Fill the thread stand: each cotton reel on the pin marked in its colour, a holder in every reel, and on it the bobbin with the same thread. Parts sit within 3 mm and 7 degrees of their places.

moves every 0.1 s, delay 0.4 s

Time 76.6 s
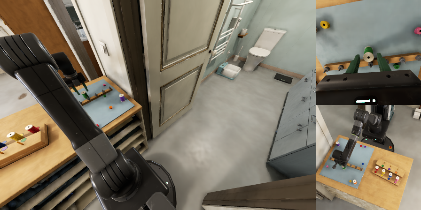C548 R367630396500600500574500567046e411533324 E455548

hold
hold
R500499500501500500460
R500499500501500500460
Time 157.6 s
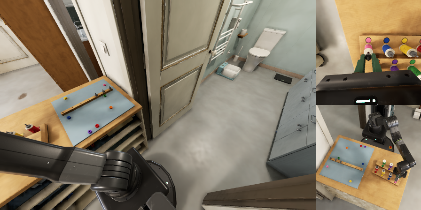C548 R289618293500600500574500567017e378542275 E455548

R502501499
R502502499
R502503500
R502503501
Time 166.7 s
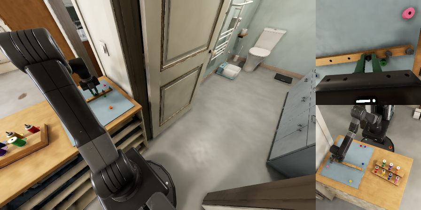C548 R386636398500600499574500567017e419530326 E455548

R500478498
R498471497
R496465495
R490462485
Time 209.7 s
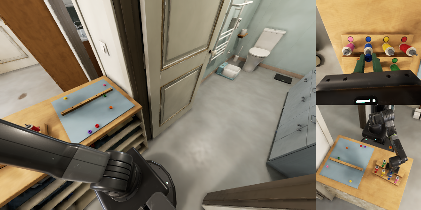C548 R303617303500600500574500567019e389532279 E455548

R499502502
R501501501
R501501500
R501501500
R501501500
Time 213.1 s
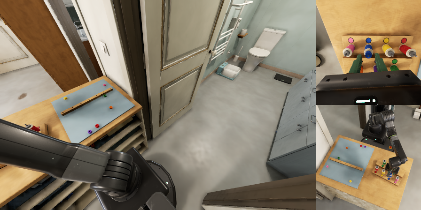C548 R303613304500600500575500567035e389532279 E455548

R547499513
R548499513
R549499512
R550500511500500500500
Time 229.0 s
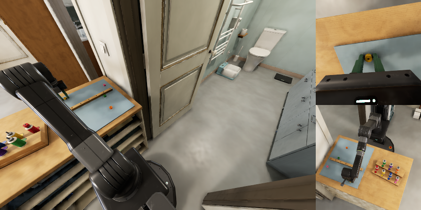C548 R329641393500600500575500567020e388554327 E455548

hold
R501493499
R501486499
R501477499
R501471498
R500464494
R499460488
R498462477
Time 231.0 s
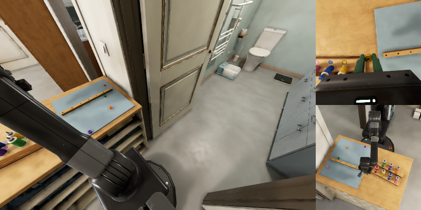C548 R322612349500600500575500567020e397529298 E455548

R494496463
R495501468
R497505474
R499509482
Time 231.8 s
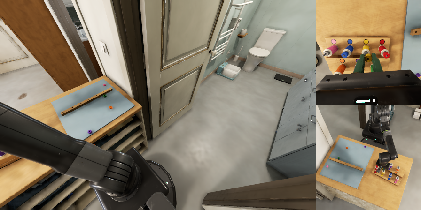C548 R317612316500600500575500567020e398525284 E455548

hold
hold
R502499500
hold
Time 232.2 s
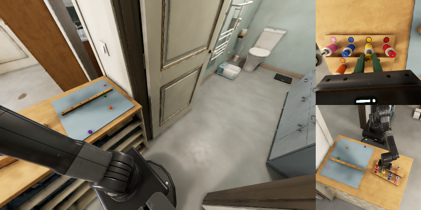C548 R316616314500600500575500567020e397526283 E455548

R502500502
R503502503
R503503502
R501502500
R500501500
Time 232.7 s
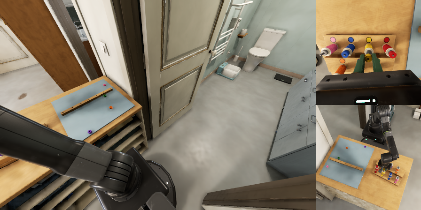C548 R316617314500600500574500567020e397526283 E455548

R500501500
R501502500
R502502500
R502502500
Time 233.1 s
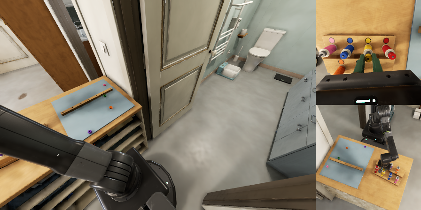C548 R316618315500600500574500567020e397526284 E455548

R501502500
R502503500
R502504499
R502503499
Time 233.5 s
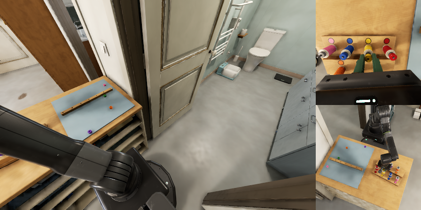C548 R316619315500600500574500567020e397526284 E455548

R502503500
R502502500
hold
R501500499
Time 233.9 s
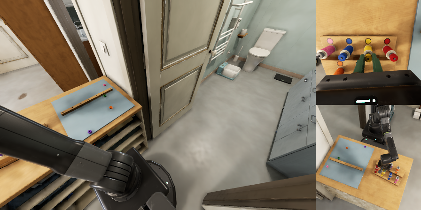C548 R317621314500600500575500567020e396527284 E455548

hold
hold
R502500500500500500516
hold
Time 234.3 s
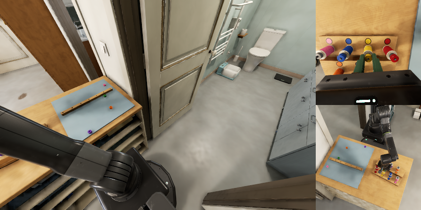C548 R317622314500600500575500567020e396527284 E455548

hold
hold
R501499500
hold
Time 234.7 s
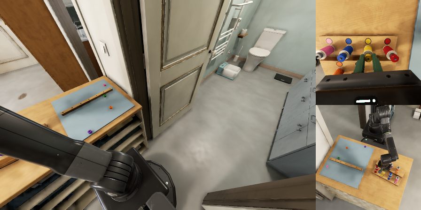C548 R317622314500600500575500567025e396527284 E455548

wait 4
R502499501
hold
hold
hold
R501492499
R502483500
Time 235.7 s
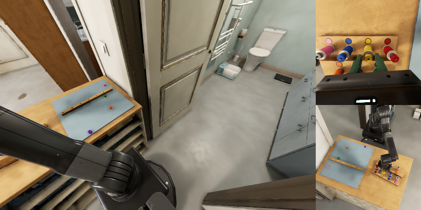C548 R317622315500600500575500567036e396527284 E455548

R504475504
R508474510
R515482521500502500500
R522493531500504500500
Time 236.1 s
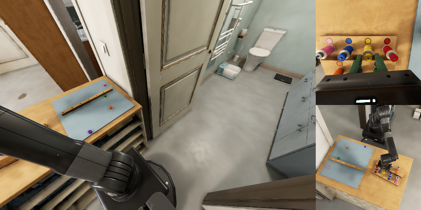C548 R317619314500600500575500567036e397526283 E455548

R524499535501509500500
R522501533502514500500
R521503533502516500500
R520505534502517500500
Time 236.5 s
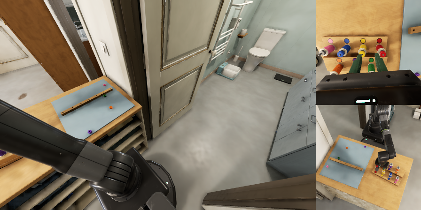C548 R322612323500600500576500565036e402523287 E455548

R520504535502517500500
R520503535502517500500
R521504535502517500500
R523504535502517500500
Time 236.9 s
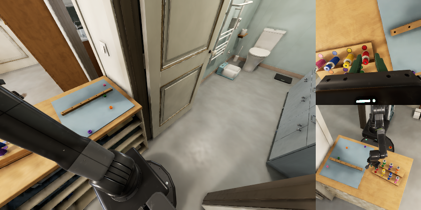C548 R331613338500600502589499545036e405522292 E455548

R523503534503516500500
R521502534503516500500
R520502533502517500500
R520502533502517500500
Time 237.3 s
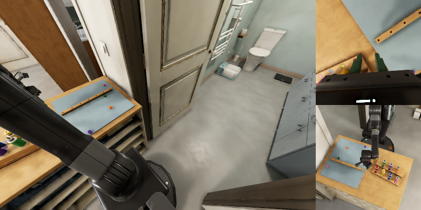C548 R340615353501600504598498521036e407522298 E455548

R522502532502516500500
R523503532502516500500
R522503533502517500500
R520502534503517500500
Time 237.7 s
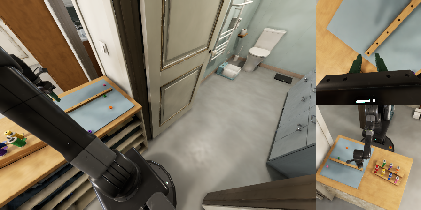C548 R348616367503600507600497496036e409524304 E455548

R520501533503517500500
R521501532502516500500
R521502532502516500500
R521503531502517500500
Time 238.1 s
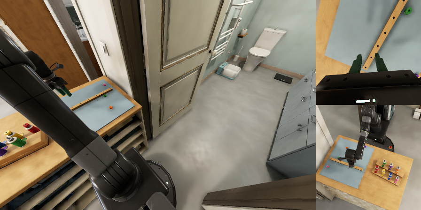C548 R357618382505599509596498471036e410526311 E455548

R521503532502516500500
R522504534502515500500
R523503537502509500500
R525503539
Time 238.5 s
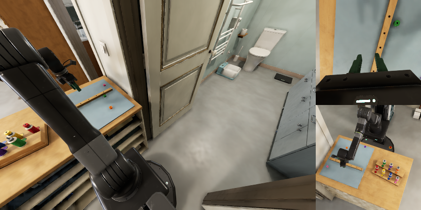C548 R366619396507599510586499448036e411529319 E455548

R526503540
R526503540
R524506538500500500500
R521511534
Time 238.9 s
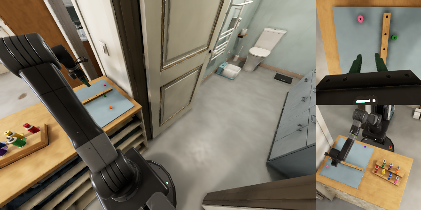C548 R376621412509599511577500437036e413534328 E455548

R514518524
R508523514
R503523505
R501521501
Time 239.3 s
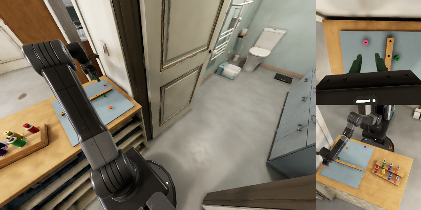C548 R387625430509599510577500437036e415542340 E455548

R500515499
R501510499
R501504499
hold
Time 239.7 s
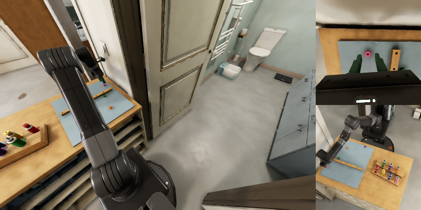C548 R388634433509599510578500437036e414547344 E455548

hold
hold
hold
R499499498
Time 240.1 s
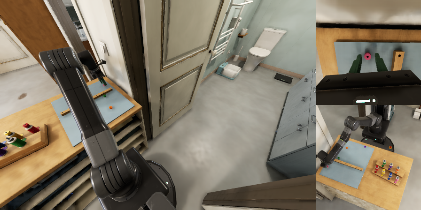C548 R388637433509599511577500437036e414548345 E455548

hold
R499499498
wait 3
R500501499
R500504499
R501506499
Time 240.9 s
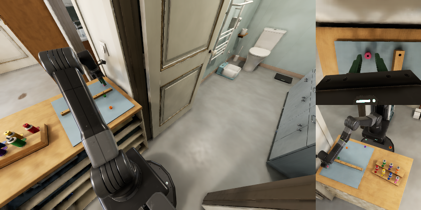C548 R388637432509599511577500437036e414548344 E455548

R501505499
R500504499
R500503499
R500502499
hold
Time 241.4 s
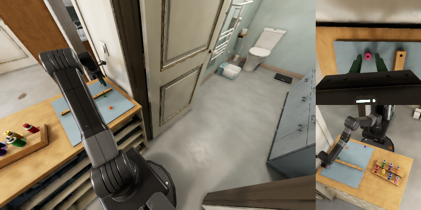C548 R388639432509599511578500437036e414549345 E455548

R500499499500500500465
hold
hold
hold
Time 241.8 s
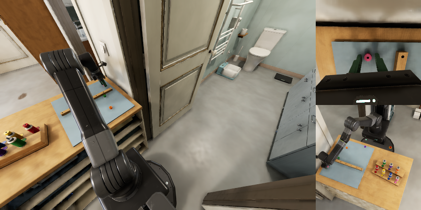C548 R388640432509599511577500437036e414549345 E455548

hold
hold
hold
hold
R500492499
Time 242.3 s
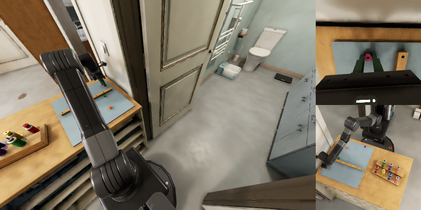C548 R388640432509599511577500437020e413549345 E455548

R500484500
R499475499
R498469498
R495461491
R491456483
R482460472
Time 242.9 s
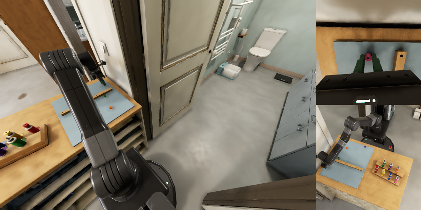C548 R388634433509599511578500437020e414547344 E455548

R475470464
R471483458500499500500
R470492454500496500500
R470498453500491500500
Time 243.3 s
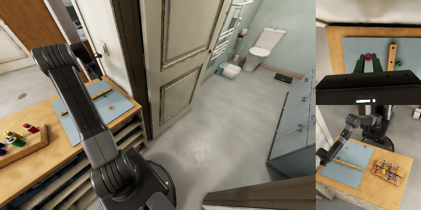C548 R385619428508599511578500437020e415540337 E455548

R470499455500486500500
R469500457500483500500
R468500457500483500500
R468498455499483500500
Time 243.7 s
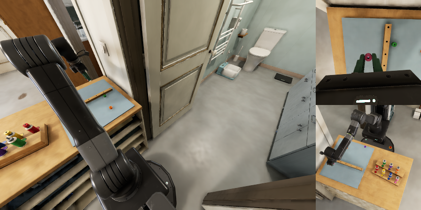C548 R372613410508599512580500440020e412532324 E455548

R469497454499483500500
R470496455500483501500
R470496457500483501500
R470497457500483500500
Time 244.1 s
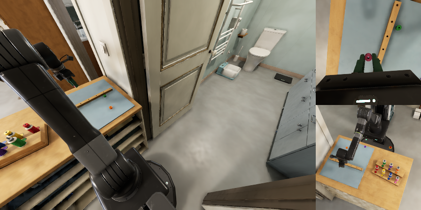C548 R358613391506599514592500462020e409527313 E455548

R470498455499483500500
R470498455499483500500
R470498456500483500500
R470499456500482500500
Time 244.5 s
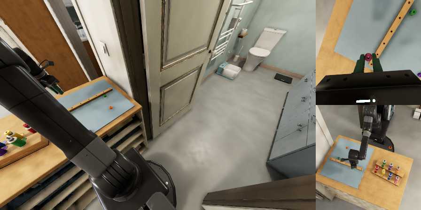C548 R345612372502599514599500486020e407524303 E455548

R470498456499482501500
R470498456499483501500
R469498455500483500500
R469498454500483500500
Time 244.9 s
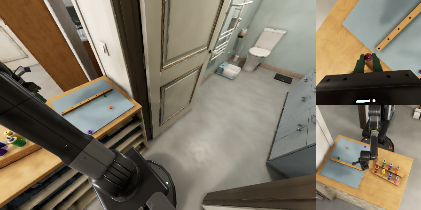C548 R331612353499599514599499512020e404524295 E455548

R468498454500483500500
R469497456499483501500
R470497458499483501500
R470498459500485500500
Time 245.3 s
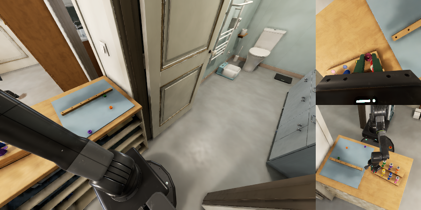C548 R318611334495599513593499538020e399525287 E455548

R470498458500488500500
R474499462500493501500
R480498467
R484500472
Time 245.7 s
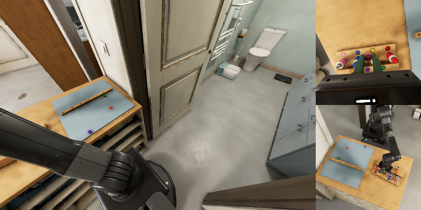C548 R304610315492599511580500560020e392529280 E455548

R485503476
R489508484
R494511491
R498510496
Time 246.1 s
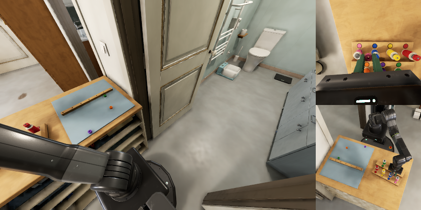C548 R293610300490599511575500567020e386534274 E455548

R500507499
R501504501
hold
hold
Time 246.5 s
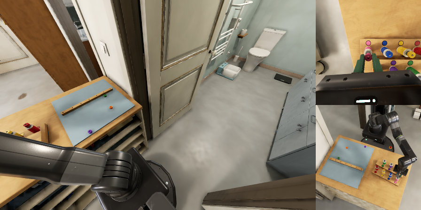C548 R288614293490599511575500567020e383537272 E455548

hold
hold
hold
R502498501
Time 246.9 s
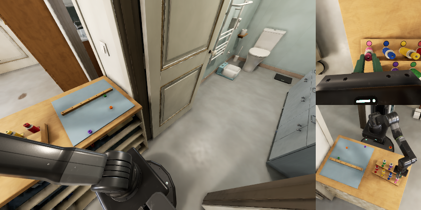C548 R288616294490599511575500567020e383537272 E455548

hold
R502499501
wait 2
R502500499
R502501498
R502501498
R502501500
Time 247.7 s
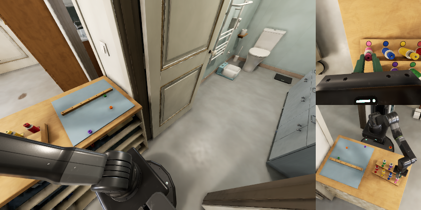C548 R288616294490599511575500567020e383537272 E455548

R502501501
hold
R501501500
R501501500
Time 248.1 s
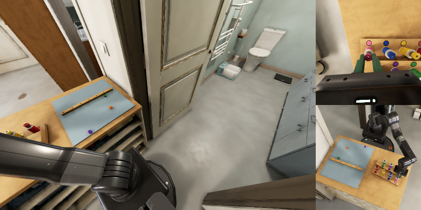C548 R288617293490599511575500567020e383537272 E455548

R501502500
R502502499
R502502499
R502502500
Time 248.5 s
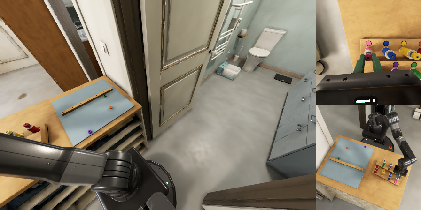C548 R288618294490599511575500567020e383537272 E455548

R502503500
R502503500
R502503500
R502502500
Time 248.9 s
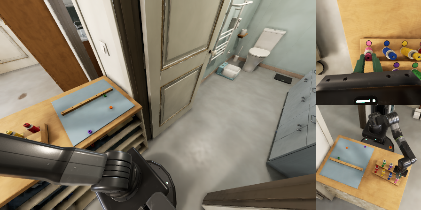C548 R289619293490599511575500567020e382538272 E455548

R502501500
hold
hold
R501499500500500500516
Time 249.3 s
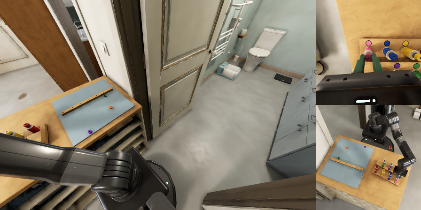C548 R289621293490599511575500567020e382538272 E455548

hold
hold
hold
hold
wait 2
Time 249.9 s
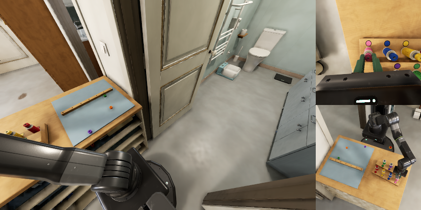C548 R289621293490599511575500567027e382538272 E455548

hold
R501492501
R501484501
R503474501
R507470503
R520475512
R533484522
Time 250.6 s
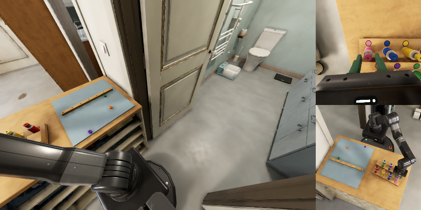C548 R289619294490599511575500567036e383537272 E455548

R541492527
R543497528
R543499526499500499500
R544499525
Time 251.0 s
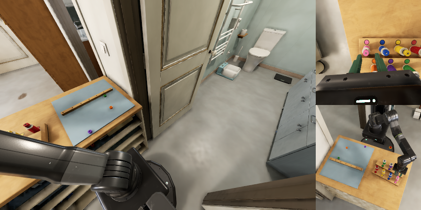C548 R294609297490599511575500567036e391530274 E455548

R545499525499500499500
R546500526499500498500
R545500526499500498500
R544500525
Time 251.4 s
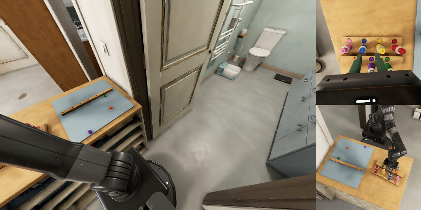C548 R312608309490599510575501567036e404521279 E455548

R544501525499500499500
R545504525499500498500
R545505526499500498500
R545505526
